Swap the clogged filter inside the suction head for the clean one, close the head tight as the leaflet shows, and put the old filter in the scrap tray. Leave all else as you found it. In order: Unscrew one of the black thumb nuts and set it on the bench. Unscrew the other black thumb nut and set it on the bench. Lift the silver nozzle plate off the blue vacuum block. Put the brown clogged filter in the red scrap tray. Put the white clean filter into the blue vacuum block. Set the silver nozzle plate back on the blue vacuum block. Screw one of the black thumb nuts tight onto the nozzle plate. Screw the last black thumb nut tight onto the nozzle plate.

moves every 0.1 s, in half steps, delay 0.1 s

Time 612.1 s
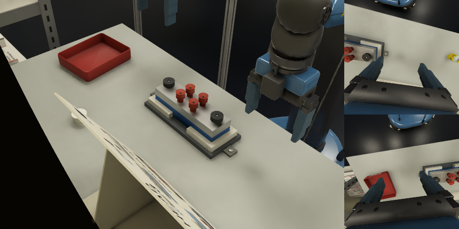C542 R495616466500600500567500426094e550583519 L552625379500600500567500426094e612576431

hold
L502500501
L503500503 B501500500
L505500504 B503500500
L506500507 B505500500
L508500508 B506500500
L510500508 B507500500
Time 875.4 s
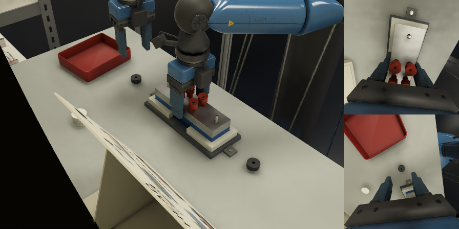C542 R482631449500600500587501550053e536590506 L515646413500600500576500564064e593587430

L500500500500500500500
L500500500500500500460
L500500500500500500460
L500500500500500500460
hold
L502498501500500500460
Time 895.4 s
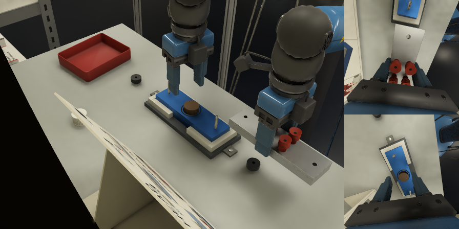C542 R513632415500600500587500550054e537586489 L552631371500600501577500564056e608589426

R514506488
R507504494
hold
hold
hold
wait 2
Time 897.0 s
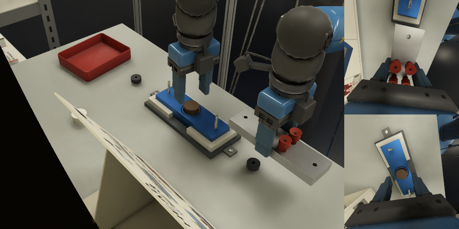C542 R516636411500600500587500550054e537586488 L552631371500600500577500564056e607589425

R502520501499500502497
R502520501
R501518498500500500493
R498516499
R498514499
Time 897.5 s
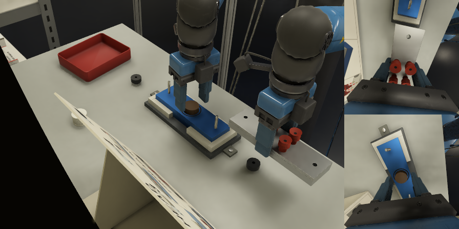C542 R516641411500600500587500550051e537586488 L552631371500600500577500564056e607589425

R500510500
R500508500
hold
R499500502
hold
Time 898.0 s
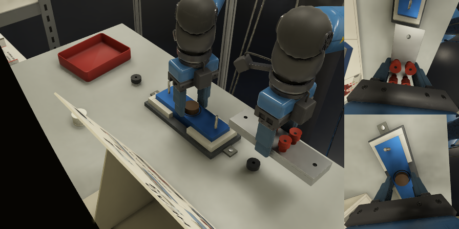C542 R516645411500600500587500550050e537586488 L552631371500600500577500564056e607589425

hold
R502500501500500500496
hold
R502500501
R502500501
hold
R502500501500500500496
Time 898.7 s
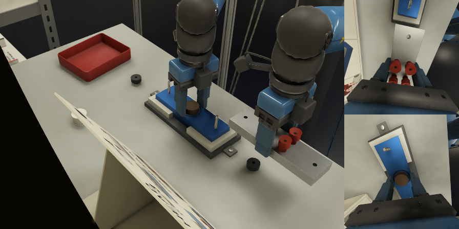C542 R516645411500600500587500550046e537586488 L552631371500600500577500564056e607589425

hold
R500498500498500499496
hold
R499498502500500500496
hold
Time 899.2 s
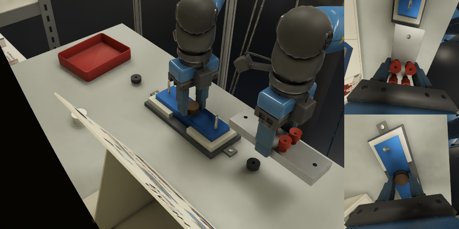C542 R516645411500600499587500550034e537586488 L552631371500600500577500564056e607589425

R500500500500500500496
hold
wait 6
R501498503
R501496503
R501494503
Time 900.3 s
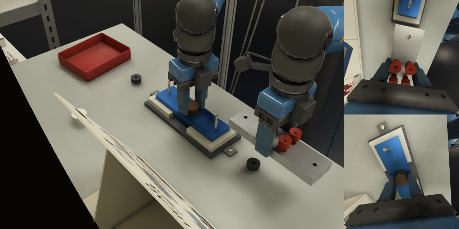C542 R516645411500600500587500550034e537586488 L552631371500600500577500564056e607589425

R501492503
R500490500
R500490500
R500488500
R502488501
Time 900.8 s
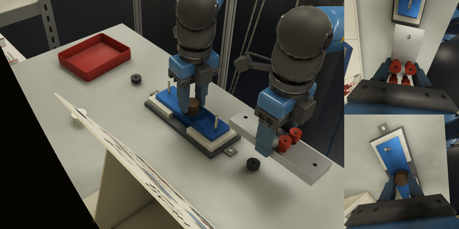C542 R516642411500600500587500550034e537586488 L552631371500600500577500564056e608589425

R502488501
R499492502
hold
hold
R502490501
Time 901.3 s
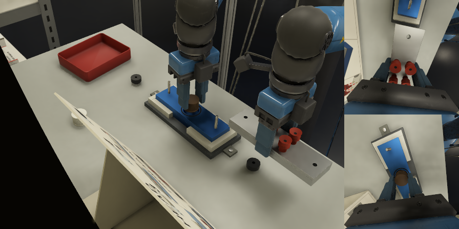C542 R516640411500600500587500550034e537586488 L552631371500600500577500564056e607589425

R502480501
R500474500
R500470500
R500464500
R498462504
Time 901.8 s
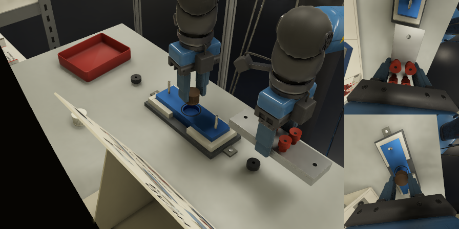C542 R516634411500600499587500550034e537586488 L552631371500600500577500564056e607589425

R493464510
R484466517
R473476528
R466488535
R461496540
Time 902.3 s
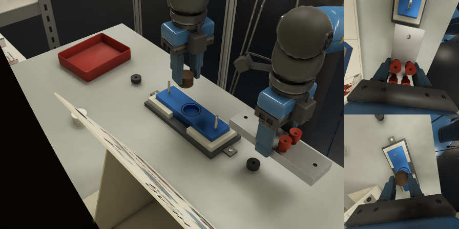C542 R511626416500600499587500550034e536586489 L552631371500600501577500564056e608589425

R459498541
R459498541
R458498543
R457498545
R455498544
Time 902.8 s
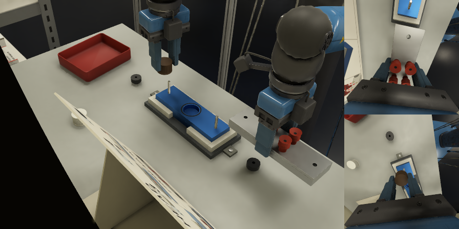C542 R499625427501600499587500550034e535588495 L552631371500600500577500564056e607589425

R455500544
R455500544
R455500546
R453502550
R453502550
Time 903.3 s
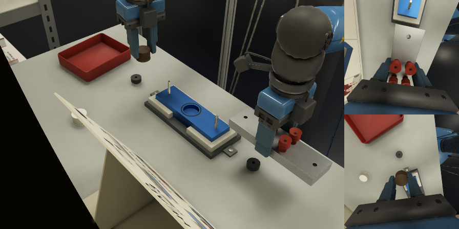C542 R487625440501600499587500550034e534589500 L552631371500600500577500564056e607589425

R454502548
R452500547
R450500546
R453502545
R456504542
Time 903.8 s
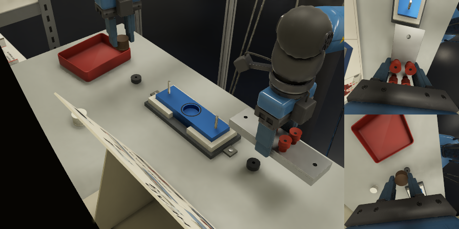C542 R473626453501600499587500550034e532589503 L552631371500600500577500564056e607589425

R458508539
R460514538
R462520538
R463522536
R466524534
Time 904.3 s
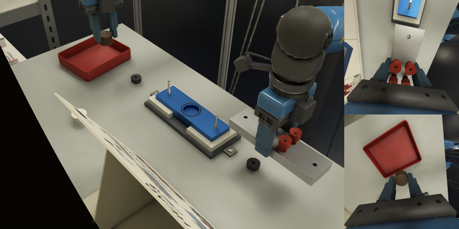C542 R462630463501600499587500550034e528588504 L552631371500600500577500564056e607589425

R470524531
R472528525
R476532520
R482534516
R489532511
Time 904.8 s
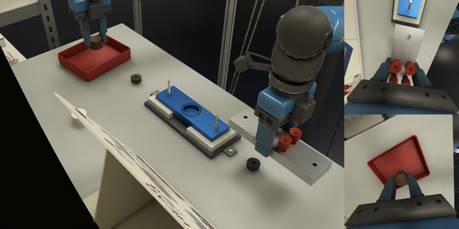C542 R454637470501600499587500550034e525588505 L552631371500600500577500564056e607589425

R495532507
R498530504
R502526501
R502520501
R502510501
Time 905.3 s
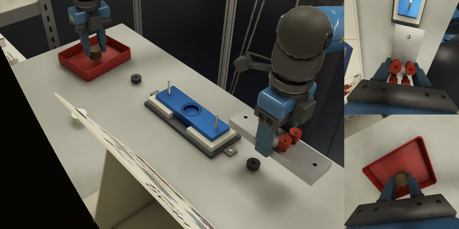C542 R453647471500600500587500550034e525588505 L552631371500600500577500564056e607589425

hold
hold
R500502500
R500506500
R499506502
R501504503
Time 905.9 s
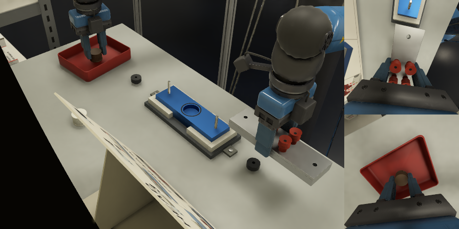C542 R453648471500600500587500550034e525588505 L552631371500600500577500564056e607589425

R501504503
R502504501
R502502501
R502502501
R502504501
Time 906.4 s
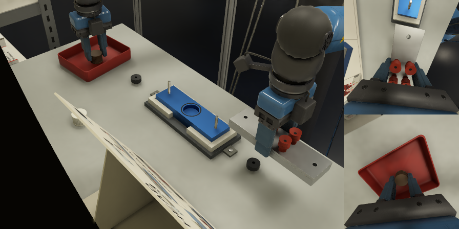C542 R453650472500600500587500550034e525588506 L552631371500600500577500564056e607589425

hold
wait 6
R499500502500500500517
hold
hold
hold
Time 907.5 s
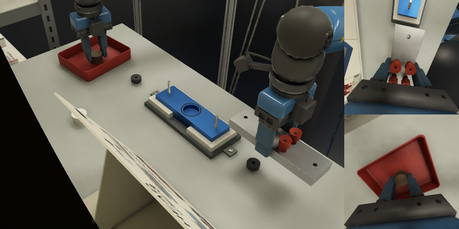C542 R453650472500600500587500550039e525588506 L552631371500600500577500564056e607589425

R500498500
hold
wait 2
R502490501
R503478503
R503470503
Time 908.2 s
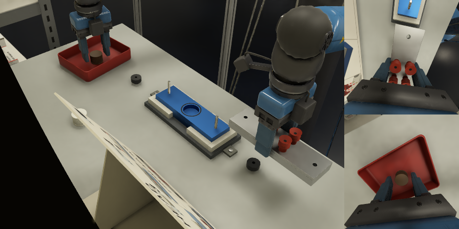C542 R453649472500600500587500550051e525588506 L552631371500600500577500564056e607589425

R502466501
R502462496
R501460487
R498468473
R498476458
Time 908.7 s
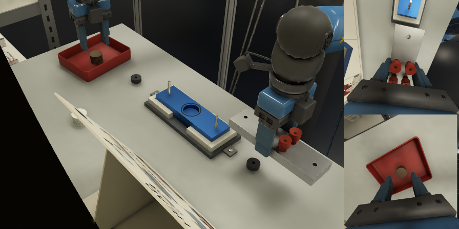C542 R453641471500600499587500550051e525588505 L552631371500600500577500564056e607589425

R499486445
R500496439
R499500436
R499500436499500502504
R499500436
